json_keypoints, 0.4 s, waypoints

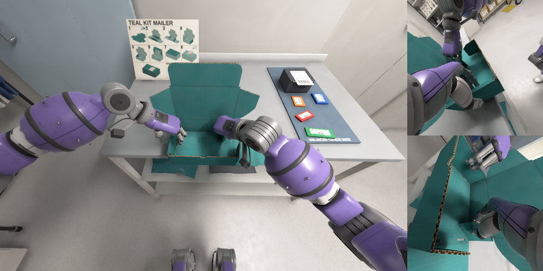R 488 -88 869, 45 -23 -86, 52 86 4, 0, tips 16 41 124, 21 53 125, 5 53 124, -12 52 120. L 439 114 886, 7 4 -100, -6 100 4, 28, tips 15 -25 124, 24 -68 125, 6 -68 125, -10 -40 66. Base. Head 0 54. Camera 150 0 1326, 58 0 -81, 0 -100 0
{"right": {"points": [433.6, -59.7, 972.1, 482.4, -96.2, 868.2, 492.7, -79.1, 869.0], "thumb": [15.8, 41.1, 123.8], "index": [21.0, 52.9, 124.7], "middle": [5.2, 52.6, 124.2], "ring": [-12.2, 51.9, 120.4]}, "left": {"points": [430.8, 108.7, 1006.1, 437.5, 138.0, 887.4, 440.6, 89.9, 885.5], "thumb": [14.7, -25.0, 124.3], "index": [24.0, -68.4, 124.9], "middle": [5.9, -68.1, 125.2], "ring": [-10.3, -40.0, 66.3]}, "base": [0.0, 0.0, 0.000], "head": [0.001, 0.951]}

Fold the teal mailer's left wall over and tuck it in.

{"right": {"points": [427.1, -78.6, 970.6, 480.3, -106.5, 866.2, 487.6, -87.9, 866.9], "thumb": [21.9, 75.3, 105.5], "index": [19.0, 29.0, 111.7], "middle": [5.0, 44.0, 120.0], "ring": [-11.6, 46.5, 117.5]}, "left": {"points": [431.1, 108.5, 1005.6, 437.8, 137.9, 886.9, 440.9, 89.7, 885.0], "thumb": [14.7, -24.9, 124.4], "index": [24.0, -68.5, 124.9], "middle": [5.8, -68.3, 125.2], "ring": [-10.3, -39.9, 66.3]}, "base": [-0.1, -0.1, 0.000], "head": [0.003, 0.950]}
